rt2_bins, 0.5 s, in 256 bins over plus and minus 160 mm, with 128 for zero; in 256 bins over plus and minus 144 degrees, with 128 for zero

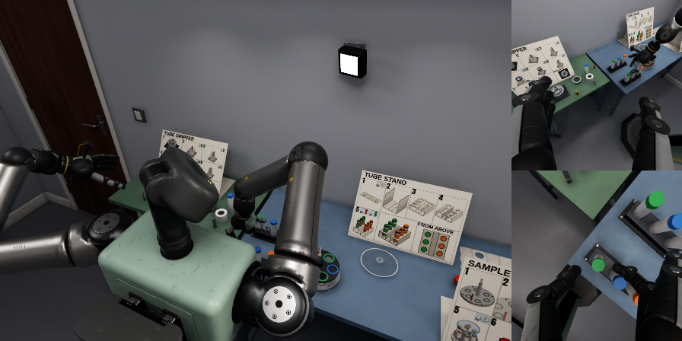R 488 113 161, 20 22 -95, 72 -70 -1, 47, tips 0 -33 145, 23 100 131, 0 32 147, -23 103 129. L 318 501 452, 71 -46 -54, -58 -81 -6, 126, tips 0 76 145, 23 -74 147, 0 -74 147, -23 -74 147. Base. Camera -285 -368 1092, 73 38 -57, 44 -90 -4

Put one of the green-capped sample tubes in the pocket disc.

0 129 128 112 128 128 129 159 128 128 128 128 128 128 128 128 128 128 128 128 128 128 128 128 128 128 0 128 128 128 128 128 128 128 128 128 128 128 128 128 128 128
